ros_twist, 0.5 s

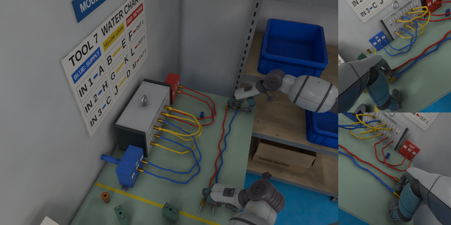R 478 -546 -1, 0 0 -100, 97 24 0, 15, tips 24 32 133, 26 81 135, 8 54 93. L 353 -15 5, 3 0 -100, -98 -17 -3, 30, tips 24 -25 134, 23 -97 141, 9 -54 92. Base. Camera 299 428 961, 37 -58 -73, -85 -53 0

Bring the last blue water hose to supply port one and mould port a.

right_twist: {linear: {x: 0.001, y: 0.001, z: 0.001}, angular: {x: 0.00, y: 0.00, z: 0.00}}
right_gripper: {position: 0.005}
right_thumb: {thumb_x: 0.000, thumb_y: 0.010, thumb_z: 0.000}
right_index: {index_x: 0.003, index_y: -0.013, index_z: 0.000}
right_middle: {middle_x: 0.000, middle_y: 0.000, middle_z: 0.000}
left_twist: {linear: {x: 0.001, y: -0.001, z: 0.000}, angular: {x: 0.00, y: 0.00, z: 0.00}}
left_gripper: {position: 0.009}
left_thumb: {thumb_x: 0.001, thumb_y: -0.021, thumb_z: -0.003}
left_index: {index_x: 0.004, index_y: 0.020, index_z: -0.011}
left_middle: {middle_x: 0.000, middle_y: -0.001, middle_z: -0.013}
cmd_vel: {linear: {x: 0.000, y: 0.000}, angular: {z: 0.000}}
